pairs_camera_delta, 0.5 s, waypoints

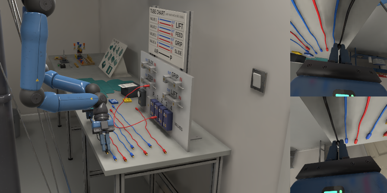R -174 231 1519, 17 95 -25, 94 -9 32, 11. L -309 107 1888, -20 61 77, -95 9 -31, 10. Base. Camera 734, 2 -95 -31

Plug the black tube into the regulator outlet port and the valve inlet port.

R: position x=+2 y=-107 z=-15 rotation rx=+2.1 ry=-5.0 rz=-4.0 grip=-10 | L: position x=+5 y=-102 z=-30 rotation rx=-4.8 ry=+9.7 rz=-12.1 grip=-10 | base forward=+0 left=+0 turn_left=+0.0
